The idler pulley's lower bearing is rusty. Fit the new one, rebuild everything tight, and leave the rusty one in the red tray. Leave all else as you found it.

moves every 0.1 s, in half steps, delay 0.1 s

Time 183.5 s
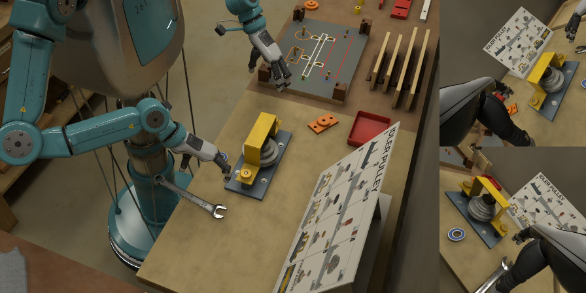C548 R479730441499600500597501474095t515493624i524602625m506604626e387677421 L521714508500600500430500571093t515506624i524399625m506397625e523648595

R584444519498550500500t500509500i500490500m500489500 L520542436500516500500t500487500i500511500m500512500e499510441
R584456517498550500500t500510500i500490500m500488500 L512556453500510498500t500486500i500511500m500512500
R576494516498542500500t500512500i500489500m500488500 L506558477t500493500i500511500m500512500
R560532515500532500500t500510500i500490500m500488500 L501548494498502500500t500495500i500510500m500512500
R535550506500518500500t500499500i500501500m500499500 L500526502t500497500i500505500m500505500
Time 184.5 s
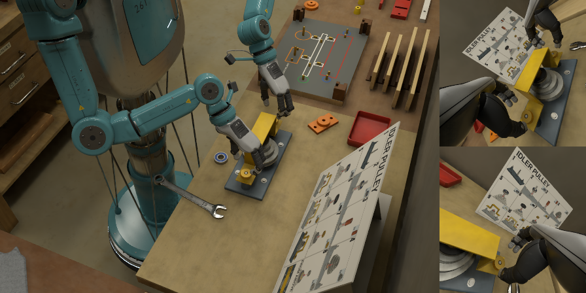C548 R504729446499600500572501431045t515517625i524577626m506576626e417692442 L525728495500600500438500579041t515482624i524426625m506425625e521655582

Rt500501500i500498500m500499500 Lt499502500i501497500m500498500
R500500500t500502500m500498500
Rt500506499i500496500m500496499 Lt500504501m500498501
Rt500499500i500499500m501500500
R500502500i500501500m500501500 L500502500
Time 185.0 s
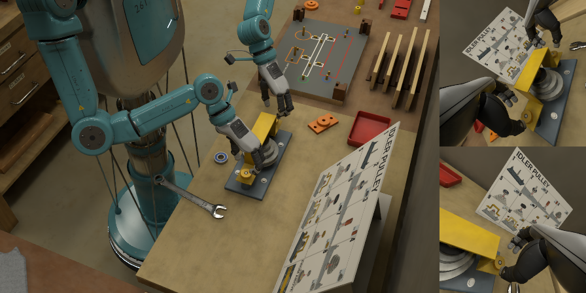C548 R504729446499600500572500431038t515521624i524574625m506574625e417692442 L525728495500600500438500579040t515480624i524425625m506425625e521655582

R502516500 L500514500
R502530500i500501500 L498528500
R500536500 L500536500
R498536500 L500536498
R498532500e494500501 L498534498
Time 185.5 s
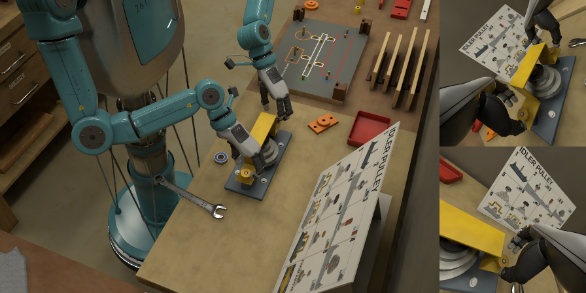C548 R504734446499600500572501431041t515519624i524575625m506575625e416693443 L525733495500600500438500579041t515481625i524425625m506425625e520658581

R498526502498500498500e496500499 L498528500
R500516500 L498516500
hold
R500500500
hold
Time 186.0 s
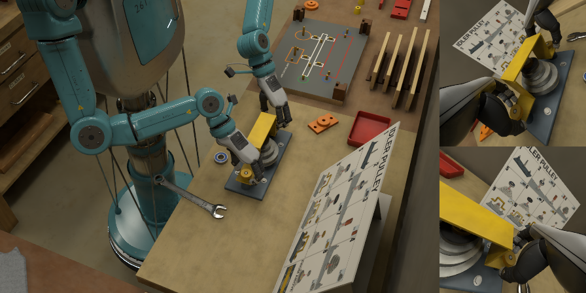C548 R504740446500600499572499431041t515519624i524575625m506575625e415693443 L525739494500600500438500579041t515481625i524425625m506425625e518661580

L500500500
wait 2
Rt500505500i500495500m500496500 Lt500494500i500504500m500505500
hold
Ri500495500m500496500 Lt500494500i500504500m500505500
Rt500503500i500495500m500496500 Lt500495500i500504500m500505500
Rt500503500i500495500m500496500 Lt500495500i500504500m500505500
Rt500503500i500495500m500496500 Lt500495500i500504500m500505500
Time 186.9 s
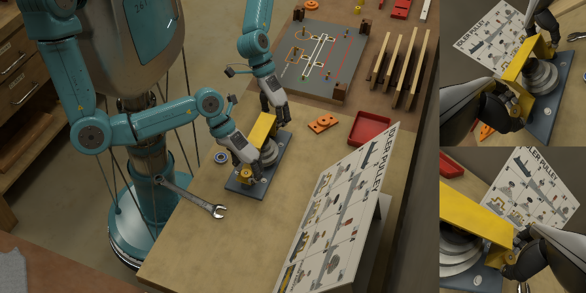C548 R504740446500600499572499431031t515524624i524569625m506570625e415693443 L525739494500600500438500579029t515474625i524430625m506431625e518661580

Rt500503500i500499500m500496500 Lt500500499i500504500m500501499
Rt500504500m500501500 Li500504500m500500499
Rt500505499i499496499m500498499 Li500504500
Rt501516495i499490497m500492497 Lt500494499i499501500m500503499
Rt502526490i498485495m499486494 Lt501482496i498506498m500508498
Rt503528489i498484494m499486494 Lt502476493i498509497m500511496
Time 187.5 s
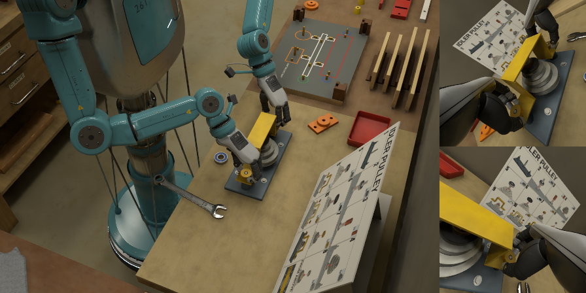C548 R504740446500600499572499431023t516528624i524565625m506566625e415693443 L525739494500600500438500579024t515473624i524435625m506434625e518661580

Ri497484495m499486495 Lt502478493
Rt502527490m500486495 Lt502478493i499511497m500511496
Lt502477493
Ri498483495 Lt502477492
Lt503476492m499512496
Lt503475491i498511496
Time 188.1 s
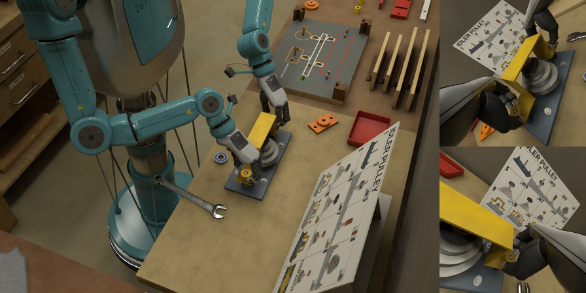C548 R504740446500600499572499431021t516529624i524564625m506565625e415693443 L525739494500600500438500579021t515471624i525436625m507435625e518661580

Lm499512495
Lt503474491i497512496
R500500500502488500500 L500500500500486500500t503473490m500513495
R500500500502464500500 L502502500500464500500e491516484
R502502500500446500500 L502502500500446500500t503472490i498513496
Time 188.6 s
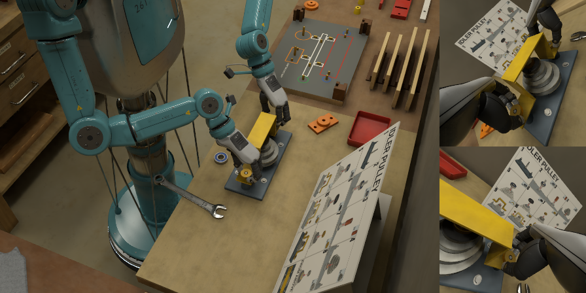C548 R504740446500600500577500436021t515529624i524564626m506565625e414692442 L525739494500600500433500574021t515471624i524436625m506435625e517662580

R502502500500440500500 L502502500500440500500t503470488i498514495m499514494
R502502500500440500500 L500502500500440500500
R502502498500442500500 L500502498502442500500e477522459
R502502498500442500500 L500500498502442500500
R502502498502440500500 L500500500500440500500
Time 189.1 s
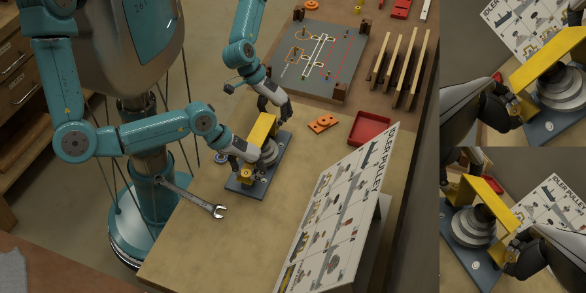C548 R504740446500600499599499484021t515528624i524563625m506565625e411685429 L525739494499600500404499529020t515471624i524436625m506435625e512669572

R502500498502454500500 L500500500500454500500
R502500498500478500500 L500500500500478500500
R502500500500494500500t504529489i497486495m500488495
hold
hold
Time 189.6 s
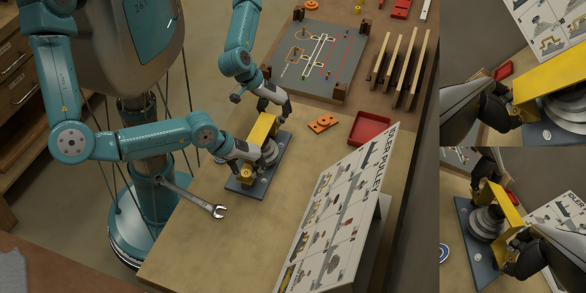C548 R504740446500600500599500511021t515528624i524563625m506564625e412679421 L525739494499600500400499503020t515471624i524436625m506435625e508672566

hold
Rt501515496i499492498m500494498 Lt502485496i499507498m500508497
R502502500t499500500i500499500m500499500 Lt500501500i500501500m500501500
Rt500499500i500501500m500501500 Li500499500m500499500
R500502500t500499500i500502500m500502500 Lt500501500i500498500m500498500
Rt500500499i500503500m500503500 Lt500501500i500498500m500498500
Rt500499500i500503500m500503500 Lt500502500i500497500m500498500
Rt500498500i500503500 Lm500498500
Rm500500499 Li500499500
R500500498504510501500i500502500m500499500 L500500500496506501500t500501500
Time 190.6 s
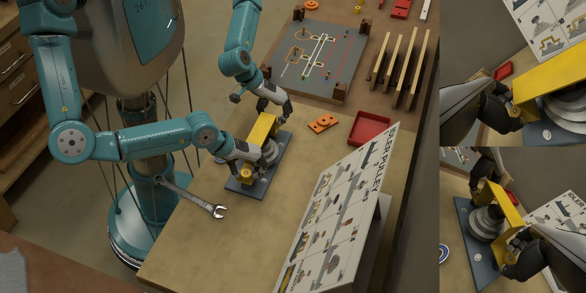C548 R504740446500600500599500511029t515524624i524567626m506568625e412679421 L525739494499600500400499503028t515475624i524431625m506431625e508672566

R500500498511528498500 L502500502489520502500m501500500
R498498498517542497500 L501498504483532503500e523488551
R498498498519548497500t501501500i500501500m500501500 L503498505481534505500
R498498498519548497500 L503498505481534505500
R498498498519546497500 L502500502481534505500
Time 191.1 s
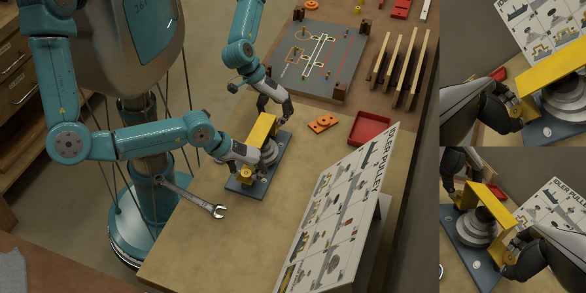C548 R504739446503599510599499484031t515523624i524569626m506568625e409683425 L525739494496599490403499522029t515475624i524431625m506431625e511670575

R494498511514536499500 L506500489485528503500
R488498534506518499500 L513500464
R503500531 L496500465498504502500
R538502505e537500507 L461500493
R541502467m500494499e537488486 L457502537t500498500
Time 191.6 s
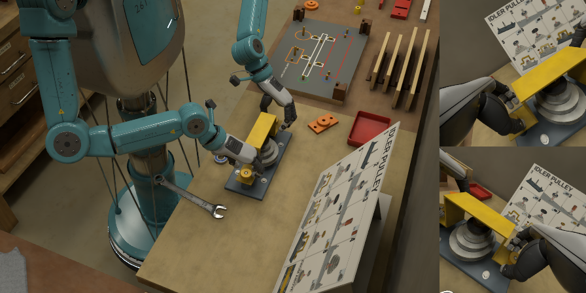C548 R504739451509598519591500459033t515524624i524570626m506574626e406688433 L526739489491598481409499541031t515477625i524431625m506431625e513669578

R504500434500500500500e500476465 L493502570e507492562
R462502438t498502500m501500500 L535504565
R436500470t491508499m500501500 L562506529m498514497
R454500528t493511499 L551504477i497509499m499506498
R498504569t499503500 L512496433m500501500
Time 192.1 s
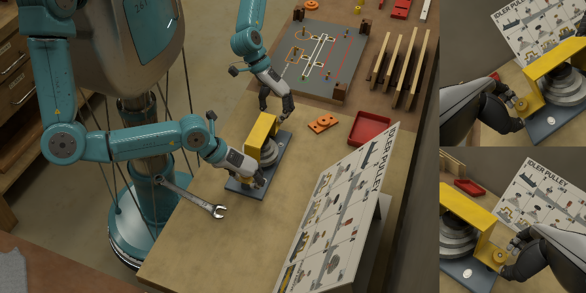C548 R502739441508598519591500459032t516522625i524570626m507569625e403685427 L527739499491598481409499541031t515475625i525429626m507430626e514667587

R537504568t501500500i500495499 L466494439i499500500e492508444
R557502533i499489499 L436494474t512493500e490512478
R541502477i499497499m501493499 L455496524t512488499m500499500
R502500435 L494500566t503497500
R462498442t499500500i500501500m500499500 L535502563t499500500
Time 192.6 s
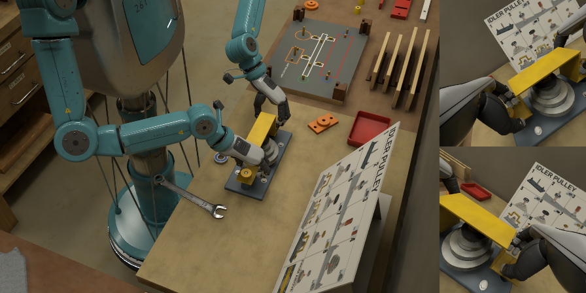C548 R508739448508598519591500459030t516524624i524568625m506569625e410688433 L521738492491598481409500541032t516476624i523431625m507426627e513669581

R438498474t491506499m500501500 L556504526m499510497
R456498529t494508498 L544504471i499507499m500503499e510488467
R498500567t499502499 L509498428i500502500e501500429
R537500568t501500500i500493499 L467498437e491512439
R559500535i500488499 L434498474t513491501e485520479
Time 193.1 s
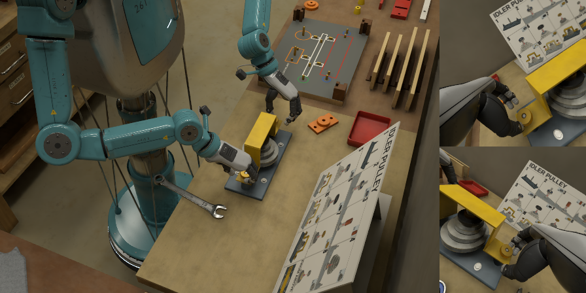C548 R501739446509598518591499458036t514525624i524578626m506572626e403687431 L530738494491598483409499540037t504483624i524431625m507431625e514666582

R543500475i500496500m501491499 L451502526t513486500e491514525
R502500431i500499500m500497500 L494506568t503496500e503498564
R460500440i500501500m500499500 L535508565t499500500m499504499e510486559
R436498474t492505500m500501500 L560508529m498510498e511484518
R454498528t494508499i500501500 L545504474i498508499e505492470
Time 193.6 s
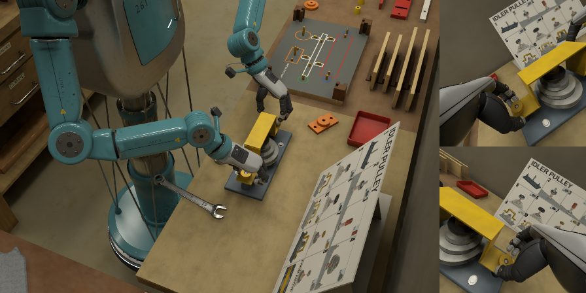C548 R505739442508598519591501459036t520518625i524568625m507568625e406686429 L525738499491598481409500541033t516475625i525424627m507428626e514667587

R499502563t498502500 L506500432i500502499m500501500e495504436
R539502564t500501500i500492499 L460498442m500499500e488514445
R561500531t501500500i500488498 L427498477t513493500i500499500e485520483
R544498471i500496499m500492498 L444496527t515488500e493514527
R503494427i500501500m500498499 L490498569t504496499e504496568
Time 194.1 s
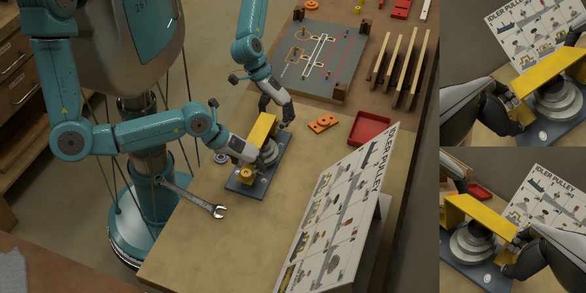C548 R507739451508598519591500459030t515525625i524569625m507571626e409688434 L523739491491598481409499541032t513478625i524431625m506431625e513668579

R461496436 L533502567t499500500m499508498e509484561
R437494468m500501500 L557506531m498516497e511482518
R454496528t493511498 L543504473i497512498m500506498e507492471
R500502567t498503499 L508500432i499504499m500501500e498504435
R541502566i500497500 L468500443i500501500m500498500
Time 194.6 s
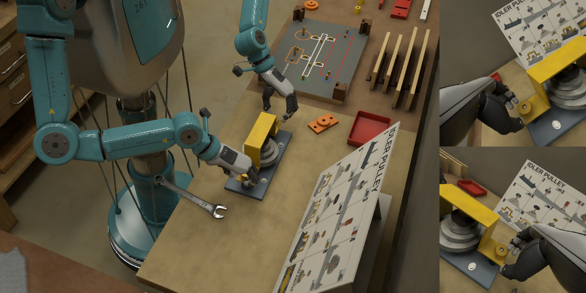C548 R499737442509598518591500459032t515524624i523572626m506569625e401685428 L529739497491598481409499541029t515476624i524431625m506433625e515666585

R559506533t501499500i500493499 L438500481t508493500i501499501m500498501
R542502479i500498500m500494500 L453504534t505493499
R502500435m500498500 L495502570t501498500e505494564
R461502436t499501500 L537506566m499509498e512482555
R435504468t490505500 L560510527m498516496e514482515
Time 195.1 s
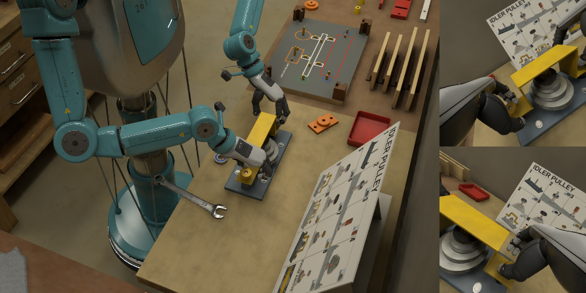C548 R508738446508598521592501460035t525520625i524569625m506569625e409687431 L521738496491598480409500541038t516475624i526425627m508418628e513668585

R449508521t489510499 L546504470i497512498m500506498e508492469
R494504566t497503500 L510498431i499503499m500501500e497502436
R535504567t500501500 L468498443m500498501e489512447
R559502533i500489498 L439496479t511493500i500499500e487518481
R542502479i500496499 L456496529t509489499i500499500e495510528
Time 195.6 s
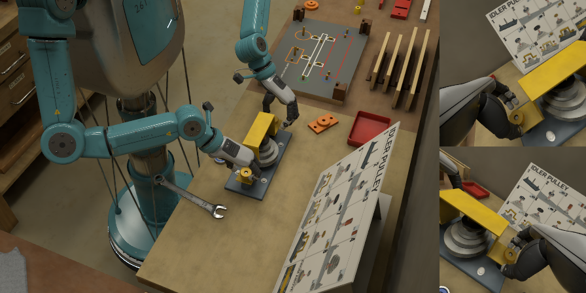C548 R503738449509598519591500459034t514525624i524572626m506576627e405688433 L526739491490598482409498541037t509484625i524432625m506432625e514667579

R502502433 L497500573t502497500e504494568
R461506436t499501500i500501501 L536506570t499500500e509484563
R436504470t491507499 L560508529m499511497e511482518
R454502530t495508499 L545498465i498508499m500503499e508490465
R496502568t499502500 L504492423i500502500m501500500e499502429
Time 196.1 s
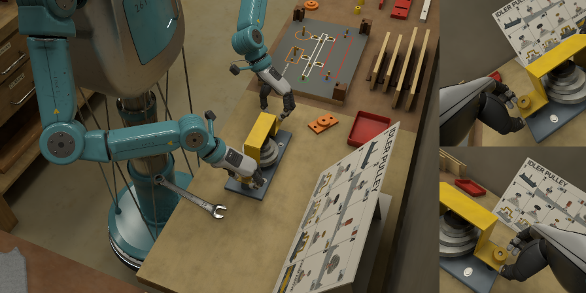C548 R501739441508598519591500459032t516523625i524569626m506569625e403685428 L528739501491598481409499541030t515475624i524429625m506431625e515666588

R534500569i501495499 L459492436m500499500
R555500534t501499500i501488498 L430490473t511493500
R542500481 L450496530t511488500
R505498436i500499500m500497500 L493504572t503497500e504496566
R466496439i500501501m500499500 L536508570t500500501e512482559
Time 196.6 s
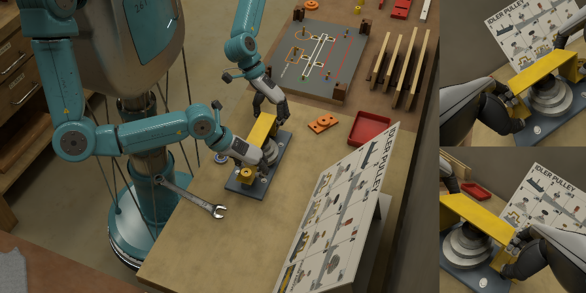C548 R507739448508598519591500459030t516524625i524568625m506570625e409688433 L520737492491598481409500541033t515476624i524431625m507424627e513668581

R441492475t493507499i500501500 L557512533t499501500m499514497e511482520
R460494531t496506499m500501500 L542514479t499501500i497508499m500505499e505494470
R502498565t499502500 L506504432m500501500e496506432
R539502566 L464502441i499500500m500499501
R554504530t501500500i500489499 L437498478t509493500i500499500
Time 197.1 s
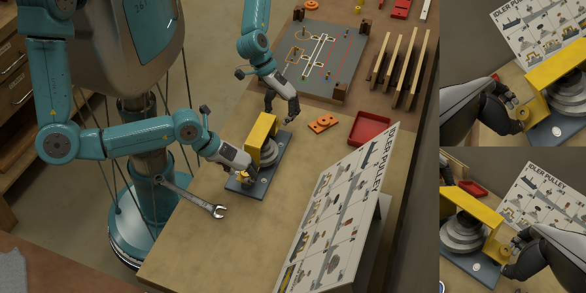C548 R501738446509598518591499459035t514525624i524578626m506571626e402687431 L529739494491598482409499541035t507482624i524431625m506432625e515666582

R539504477i500496500m501493499 L454500532t506492499m500499500
R505504436i500499500e500478464 L498500569t501498500e507492562
R468504439i500501500m500499500 L539504564m499508498
R446502470t492507499 L564506528i498506499m499515496
R465498526t494509498 L546500472i498510499m500505499
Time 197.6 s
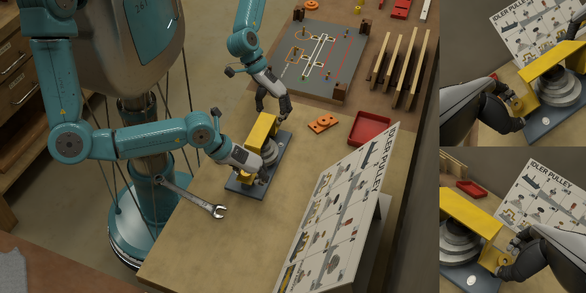C548 R505739442508598519591501459037t519517625i524568625m507569626e406686429 L524739499491598481409500541035t516475624i525422626m507428626e514666587

R502498565t499503499 L504496432i500503500m500501500
R537498566t501500500 L458498438m500498501e490512441
R554498530i499493499 L428496473t510494500i500499500e488516476
R536500472i500498500 L448498527t509491499e493510525
R496500432 L493502572t502497500e504496568
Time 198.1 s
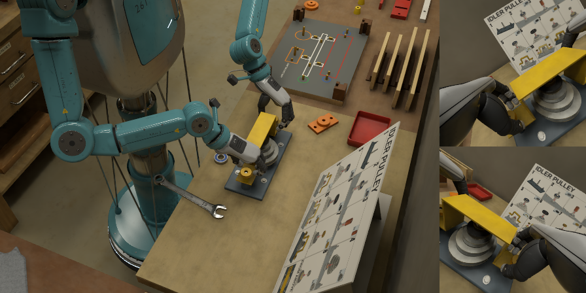C548 R507738450508598519591500459030t515525624i524569625m506570626e409689434 L522738490491598481409499541031t514478625i524431626m507431625e514668578

R460502438t498501500i500501500 L536504570t500499500m499507498e511482561
R443498467t490507499 L563506532t499501500m497516496e513480521
R453496504t493509499 L556500496i497512498e510486492
R476500510t499503500 L533496488i499504499m500501500e506492489
Rt501500500 Li500501500
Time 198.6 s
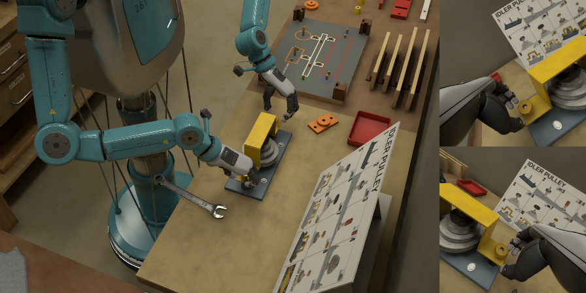C548 R499738442509598519591500459030t514524624i524570625m506569626e401685428 L530739499491598481409499541029t516475624i524430625m506432624e516665586

R499502504i500498500 L502500500m500498501
Ri500497500
R508502522 L491500480
R525502555 L473500444
R544502563i501496499 L455500443
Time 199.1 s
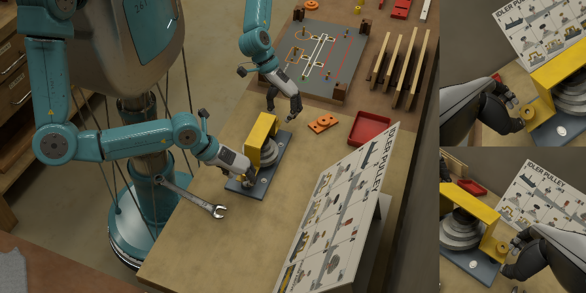C548 R499738442509598518591500459031t515524624i523572626m506569626e401686429 L530738497491598482409499540030t513476624i524431625m506431625e516665584

R552504530i501491499 L442496473t511494501e488514477
R535504476i500498500m500496499 L463496526t508492500e498502522
R499502437i500501500m500499499 L500496567t502497500e509490563
R471500434 L528500570t499500500m500505499e511484563
R465498457t493509499 L533504541m500509498
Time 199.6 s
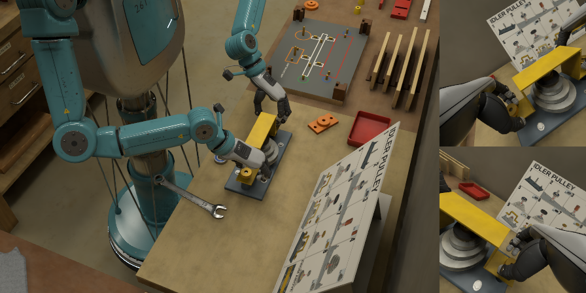C548 R507739445508598520591501460037t521516625i524568625m506569625e409687431 L523737496491598481409500541035t517475625i525427626m507423627e515666584

R475498491t497509499 L526504505i499507499m500502499
R486500499t499502499
Rt501500500 Li500501500
Rt501499500 Li500499500
Li500499500
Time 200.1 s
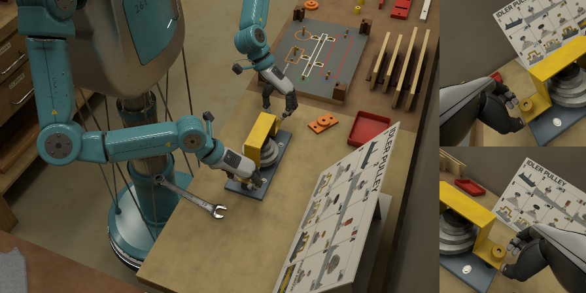C548 R502739440508598519591500460029t515525624i524569625m506569625e403685428 L528738500491598481409499541029t515475625i524432625m506431625e516665588

hold
hold
R505500515487492504500t500494500i500506500m500506500 L492500486511508494500t500505500i500495500m500494500
R512498533476482510500 L487500471523516488500t500506500i500494500
R516498537474480511500 L484500467527518487500
R513498531476484508500 L485500473523516488500
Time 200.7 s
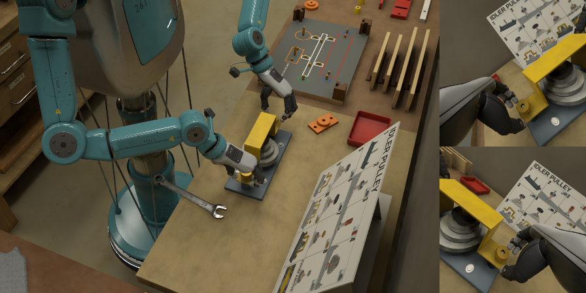C548 R503739443504599511594500465038t515521624i524573625m506573625e406686429 L527738498494599489411500546037t515479625i524427625m506427625e516664583

R507498519485490505500 L490498486514510492500
hold
L500500500
hold
hold
hold
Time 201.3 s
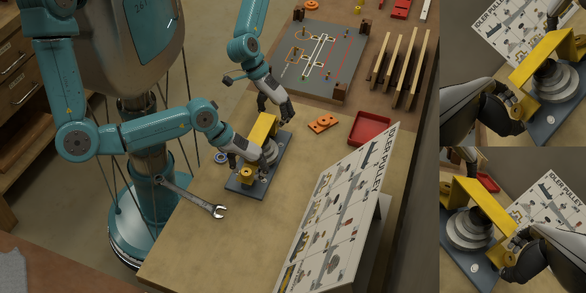C548 R504738446499600500596500473041t515519624i524575625m506575625e411687431 L525738495500600501415499552041t515481625i524425625m506425625e516663575

Rt500505500i500495500m500496500 Lt500493500i500505500m500504500
hold
Ri500495500m500496500 Lt500493500i500505500m500504500
Rt500504500i500495500m500496500 Lt500495500i500505500m500504500
Ri500495500m500496500 Lt500495500i500505500m500504500
Rt500503500i500495500m500496500 Lt500495500i500505500m500504500
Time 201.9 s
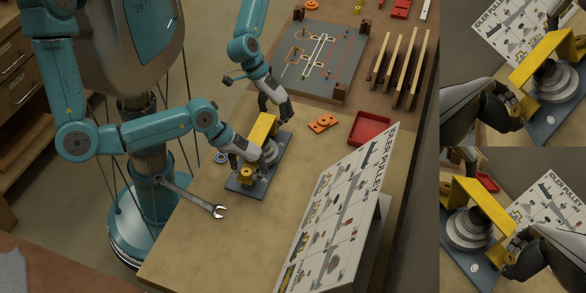C548 R504738446499600500596500473030t515524624i524569625m506570625e411687431 L525738495499600500415499552028t515474625i524431625m506430625e516663575

Rt500498500i500495500m500496500 Lt500500499i500500499m500504501
Ri500495500m500496500 Lt500498499i500502499m500501500
Ri499500500m500496500 Lt501489497i499505498m500503498
Rt500501500i499499500m500501500 Lt502482495i499509498m500506497
Rt501509499i499496499m500498499
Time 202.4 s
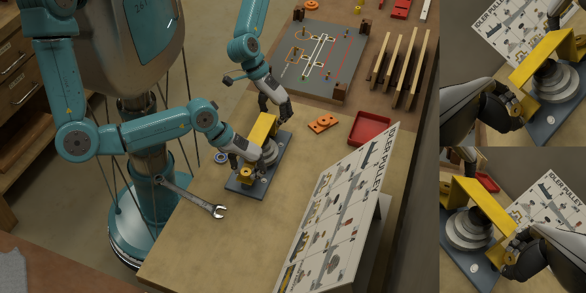C548 R504738446500600500596500473026t515523624i524563626m506564625e411687431 L525738495499600500415499552024t515472624i524433625m506433625e516663575

Rt501515497i499492498m500495498 Lt501485496
Rt501518495i499490497m500492497
hold
Rt501514496 Lt502486496
Rt501513497
